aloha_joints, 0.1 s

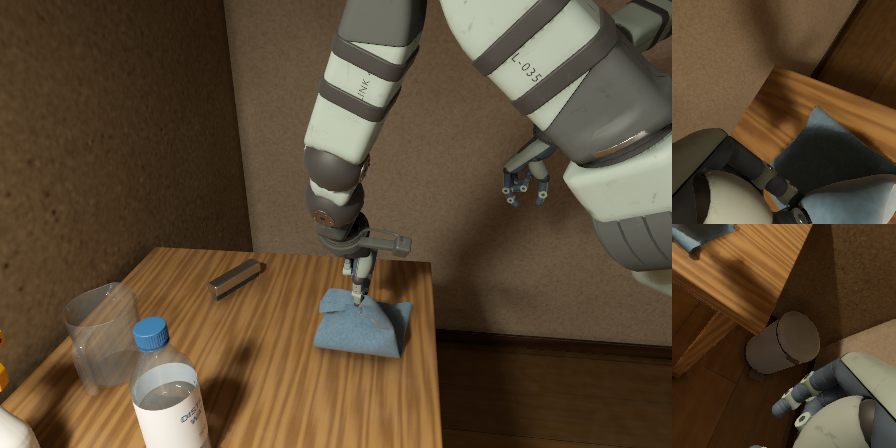R joints 126 33 66 133 61 2 -16, 379 -97 147, -23 -12 -97, 87 41 -26, 16, tips 12 19 104, 12 59 105, 5 37 63, -8 34 55. L joints 148 27 -18 124 -18 -13 -80, 395 278 96, -9 11 -99, -58 81 14, 0, tips 11 -29 105, 14 -41 105, 5 -38 53, -9 -36 47. Torso joints 657. Camera -45 641 504, 72 -52 -45, -60 -80 -2
[2.587, 0.464, -0.323, 2.171, -0.319, -0.230, -1.397, 0.00, 0.011, -0.029, 0.105, 0.014, -0.041, 0.105, 0.005, -0.038, 0.053, -0.009, -0.036, 0.047, 2.194, 0.569, 1.151, 2.326, 1.063, 0.036, -0.284, 0.20, 0.012, 0.019, 0.104, 0.012, 0.059, 0.105, 0.005, 0.037, 0.063, -0.008, 0.034, 0.055, 0.657]

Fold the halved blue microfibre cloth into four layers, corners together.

[2.514, 0.392, -0.233, 2.135, -0.278, -0.204, -1.309, 0.00, 0.014, -0.043, 0.100, 0.017, -0.028, 0.099, 0.005, -0.037, 0.053, -0.009, -0.036, 0.047, 2.193, 0.570, 1.150, 2.324, 1.063, 0.035, -0.287, 0.19, 0.012, 0.019, 0.104, 0.012, 0.059, 0.105, 0.005, 0.037, 0.062, -0.008, 0.034, 0.055, 0.657]
